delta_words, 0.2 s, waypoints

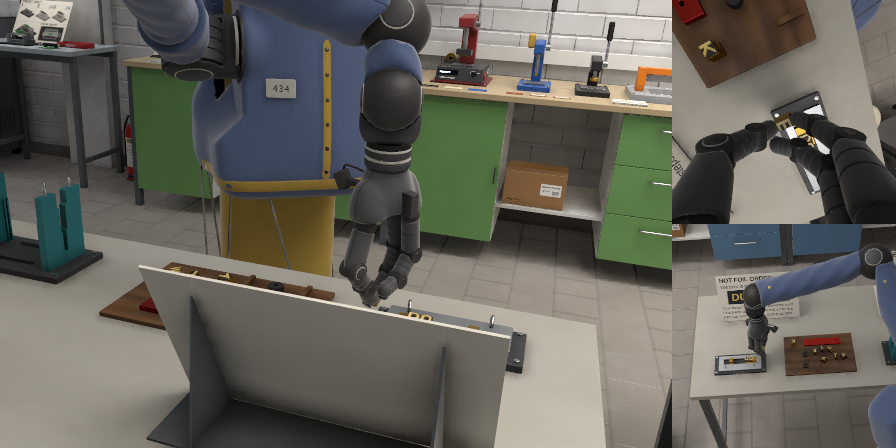R 78 397 831, 2 100 6, 71 -5 70, 2, tips 0 -19 176, 15 17 180, -15 -7 164. Base. Camera 1358, 2 35 94, 100 -4 0

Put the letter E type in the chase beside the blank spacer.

R right 100 down 10 near 20 tipnear 3 ccw 2 close 2t500505498i500495499m500499500 B500500500
